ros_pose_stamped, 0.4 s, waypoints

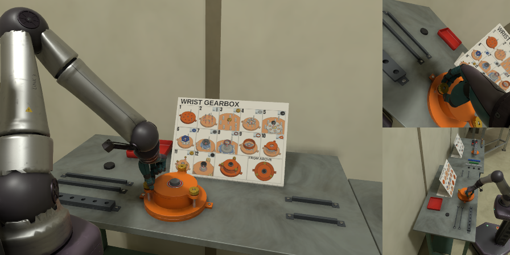R 431 -69 85, 0 1 -100, 96 29 0, 18, tips 5 31 123, 25 65 125, 6 62 124, -10 40 59, -22 40 54. Base. Camera -298 -445 586, 89 29 -36, 30 -95 -1
pose: {position: {x: 0.4314, y: -0.0688, z: 0.0853}, orientation: {x: -0.595, y: -0.803, z: -0.002, w: 0.003}}
gripper: {position: 0.0179}
thumb: {thumb_x: 0.0046, thumb_y: 0.0307, thumb_z: 0.1227}
index: {index_x: 0.0247, index_y: 0.0647, index_z: 0.1254}
middle: {middle_x: 0.0059, middle_y: 0.0624, middle_z: 0.1245}
ring: {ring_x: -0.0098, ring_y: 0.0402, ring_z: 0.0592}
little: {little_x: -0.0217, little_y: 0.0400, little_z: 0.0537}
base: {forward: 0.0000, left: 0.0000, turn_left: 0.000}

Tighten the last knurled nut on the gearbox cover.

pose: {position: {x: 0.4292, y: -0.0674, z: 0.0856}, orientation: {x: -0.649, y: -0.761, z: 0.001, w: 0.001}}
gripper: {position: 0.0336}
thumb: {thumb_x: 0.0138, thumb_y: 0.0230, thumb_z: 0.1241}
index: {index_x: 0.0244, index_y: 0.0713, index_z: 0.1255}
middle: {middle_x: 0.0061, middle_y: 0.0721, middle_z: 0.1247}
ring: {ring_x: -0.0098, ring_y: 0.0403, ring_z: 0.0635}
little: {little_x: -0.0215, little_y: 0.0400, little_z: 0.0552}
base: {forward: -0.0001, left: 0.0002, turn_left: 0.000}
